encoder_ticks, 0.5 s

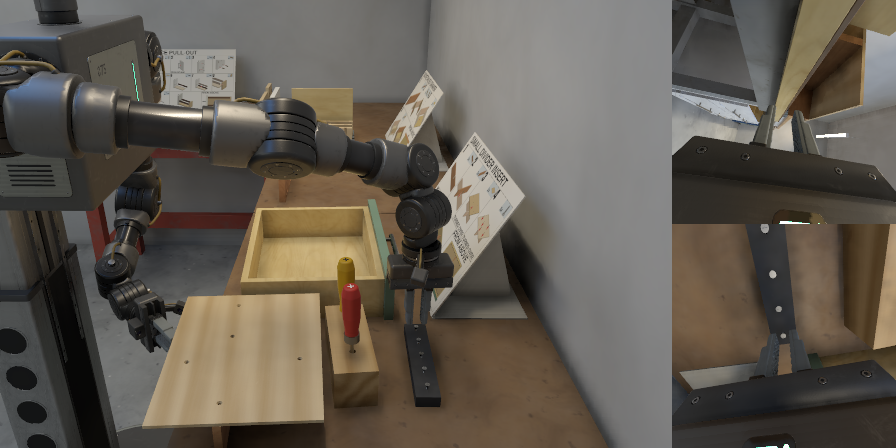R joints 84 -7 -131 31 -62 30 43, 665 -119 873, 0 0 -100, -100 -8 0, 16. L joints -10 14 -86 86 40 20 -85, 198 -97 789, 67 -74 0, 0 0 100, 24. Torso joints 803. Base. Camera 530 -995 1469, -1 91 -42, 100 2 0
3005,1966,561,2398,1348,2386,2539,16,1935,2205,1072,3027,2508,2271,1078,24,803,0,0,2048

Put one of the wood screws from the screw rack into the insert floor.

2968,1935,515,2325,1369,2428,2532,16,1935,2203,1073,3021,2508,2274,1080,24,804,0,0,2048
